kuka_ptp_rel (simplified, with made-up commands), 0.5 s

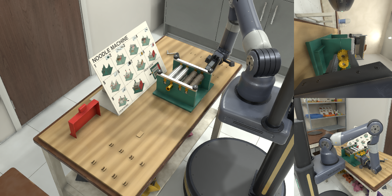R joints 53 75 92 43 99 84, 315 -90 848, 11 99 0, -26 3 97, 33. Torso joints 505. Base. Camera 5 1105 1791, 35 -64 -69, -87 -49 1

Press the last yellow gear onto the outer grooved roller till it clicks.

PTP_REL {A1 -0.34, A2 -0.20, A3 0.54, A4 0.30, A5 -0.30, A6 -0.19}
GRIP(0.3)
